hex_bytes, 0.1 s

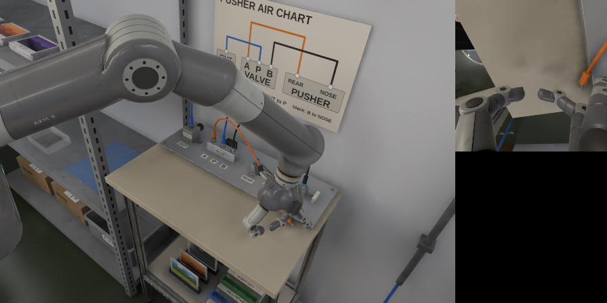R 141 706 551, -16 98 -9, 85 18 49, 23, tips 0 -24 158, 30 122 159, 0 22 160, -30 123 159. Camera 752, 3 63 78, 100 -5 0

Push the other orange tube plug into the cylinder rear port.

80380F822800800800D9C800800800800800800800800800800800800
